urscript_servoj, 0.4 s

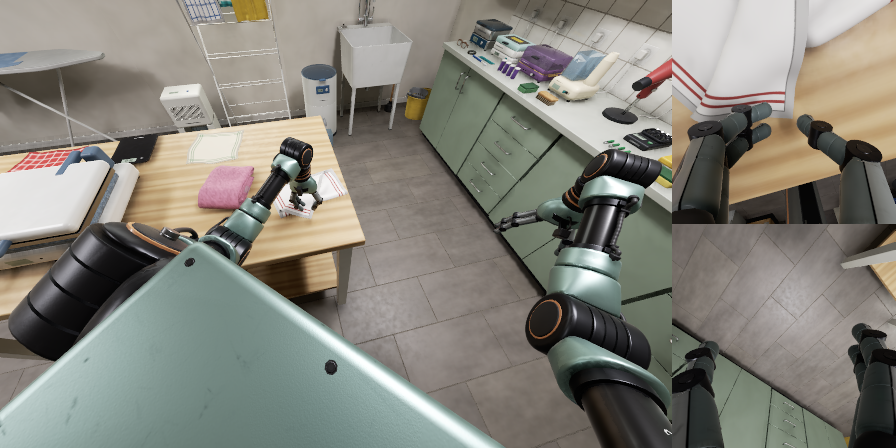R joints 54 0 56 0 -110 -90, 657 -237 162, 0 0 -100, 0 100 0, 126, tips 0 -75 146, 12 74 147, -12 74 147. L joints 18 28 90 29 -106 111, 502 401 52, 2 -1 -100, 35 -94 2, 24, tips 0 21 145, 12 -20 147, -12 -20 146. Torso joints 810. Camera 117 39 681, 49 30 -82, 53 -85 0
servoj([0.9442, -0.0007, 0.9837, -0.0019, -1.9269, -1.5706]) # right
rq_move(0) # right
set_thumb([0.000, -0.075, 0.146]) # right
set_index([0.012, 0.074, 0.147]) # right
set_middle([-0.012, 0.074, 0.147]) # right
servoj([0.3086, 0.4886, 1.5641, 0.5000, -1.8488, 1.9307]) # left
rq_move(206) # left
set_thumb([0.000, 0.021, 0.145]) # left
set_index([0.012, -0.020, 0.147]) # left
set_middle([-0.012, -0.020, 0.146]) # left
set_torso([0.810])

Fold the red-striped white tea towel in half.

servoj([0.9433, -0.0003, 0.9864, -0.0012, -1.9286, -1.5707]) # right
servoj([0.3179, 0.4626, 1.4343, 0.4493, -1.7592, 1.8950]) # left
set_thumb([0.000, 0.022, 0.146]) # left
set_middle([-0.012, -0.021, 0.147]) # left
